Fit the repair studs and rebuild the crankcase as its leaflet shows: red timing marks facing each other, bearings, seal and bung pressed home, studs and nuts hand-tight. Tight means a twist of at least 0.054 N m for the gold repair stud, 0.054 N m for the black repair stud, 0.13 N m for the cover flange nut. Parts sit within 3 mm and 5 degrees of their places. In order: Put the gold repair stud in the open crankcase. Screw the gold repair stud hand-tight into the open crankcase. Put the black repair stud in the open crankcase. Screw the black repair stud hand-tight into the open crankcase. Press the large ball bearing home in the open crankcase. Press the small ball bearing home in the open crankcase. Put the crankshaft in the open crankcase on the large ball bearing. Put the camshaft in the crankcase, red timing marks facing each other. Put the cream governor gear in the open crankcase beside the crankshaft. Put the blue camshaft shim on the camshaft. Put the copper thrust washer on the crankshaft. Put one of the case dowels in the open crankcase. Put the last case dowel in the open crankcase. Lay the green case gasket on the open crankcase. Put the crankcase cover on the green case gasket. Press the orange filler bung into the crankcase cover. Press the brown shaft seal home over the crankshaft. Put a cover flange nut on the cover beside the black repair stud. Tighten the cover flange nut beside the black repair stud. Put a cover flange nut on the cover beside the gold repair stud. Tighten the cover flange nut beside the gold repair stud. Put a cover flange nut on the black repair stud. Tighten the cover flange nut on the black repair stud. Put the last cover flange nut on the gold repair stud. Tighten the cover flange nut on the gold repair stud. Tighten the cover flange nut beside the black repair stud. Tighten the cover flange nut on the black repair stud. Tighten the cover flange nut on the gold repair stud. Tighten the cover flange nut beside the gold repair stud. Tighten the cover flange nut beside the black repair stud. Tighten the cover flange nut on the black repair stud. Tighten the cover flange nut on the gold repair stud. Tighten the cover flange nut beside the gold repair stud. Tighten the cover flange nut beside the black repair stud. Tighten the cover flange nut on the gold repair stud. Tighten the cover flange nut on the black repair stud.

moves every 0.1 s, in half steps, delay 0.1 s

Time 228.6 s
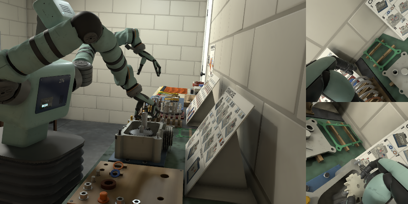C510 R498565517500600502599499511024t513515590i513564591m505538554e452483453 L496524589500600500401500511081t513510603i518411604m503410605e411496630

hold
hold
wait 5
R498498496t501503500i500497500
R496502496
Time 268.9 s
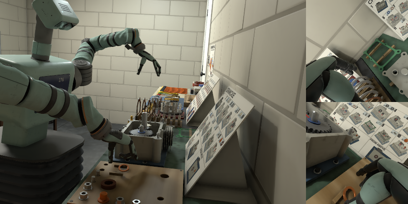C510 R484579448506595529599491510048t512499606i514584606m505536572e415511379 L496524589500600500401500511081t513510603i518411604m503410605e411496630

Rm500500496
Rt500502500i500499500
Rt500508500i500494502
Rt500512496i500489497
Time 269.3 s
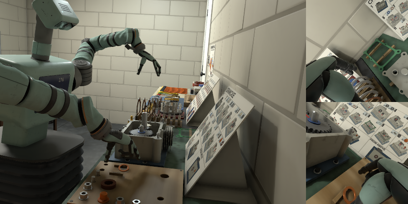C510 R484579448506595529599491510059t513491603i513588604m505536563e415511379 L496524589500600500401500511081t513510603i518411604m503410605e411496630

Rt500514489i500485490
Rt500512487i500488487
Rt500509490i500491489
Rt500502498i500499500
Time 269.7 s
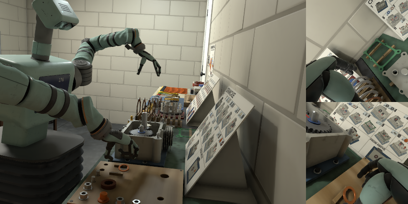C510 R484579448506595529599491510035t513507596i513572597m505536562e415511379 L496524589500600500401500511081t513510603i518411604m503410605e411496630

Rt500499499i500501499
Rt500502499i500501500
Rt500506498i500497498m500500499
Rt500508498i500494498m500500497
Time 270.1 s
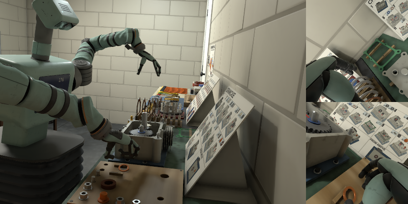C510 R484579448506595529599491510030t513510591i513570593m505536562e415511379 L496524589500600500401500511081t513510603i518411604m503410605e411496630

Rt500500499i500501499m500500499
Rt500498500i500499499m500500501
R498496498494506502500
R500496498486512505500
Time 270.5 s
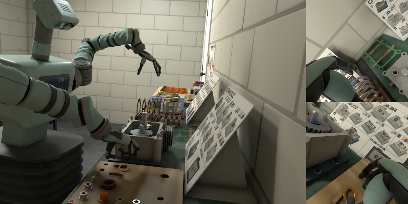C510 R484579448506596529599492509027t513513590i513568592m505536561e415511379 L496524589500600500401500511081t513510603i518411604m503410605e411496630

R504500502476520508500
R506502502469528510500
R504502502468528508500
R502506502474520506500
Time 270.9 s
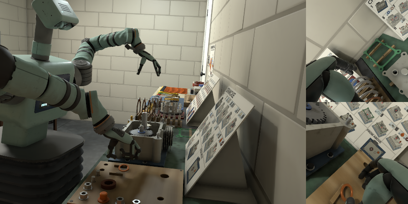C510 R485580447502600507600499491027t513512591i513567592m505536562e427508385 L496524589500600500401500511081t513510603i518411604m503410605e411496630

R500512500486512505500
R498514500
R498512498
R498510498
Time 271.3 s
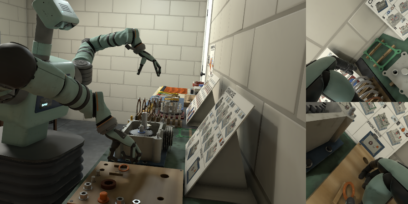C510 R485583447500600501599501486027t513512591i513567592m505536562e432508388 L496524589500600500401500511081t513510603i518411604m503410605e411496630

R498506500
hold
hold
hold
R496504498
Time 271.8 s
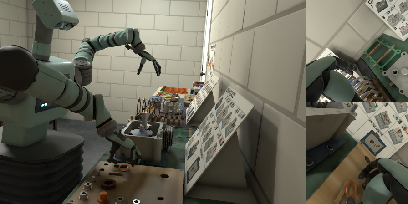C510 R485584447500600501599500486027t513512591i513567592m505536562e432509388 L496524589500600500401500511081t513510603i518411604m503410605e411496630

R496512498
R496514498
R496510498
R498506500
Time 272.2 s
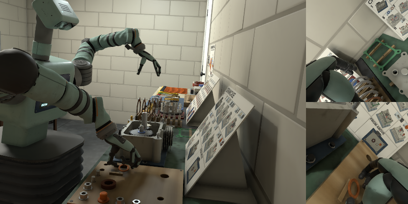C510 R485587447500600501599501486027t513512591i513567592m505536562e433512388 L496524589500600500401500511081t513510603i518411604m503410605e411496630

R498504500
Re504496506
hold
R498498498498500500500
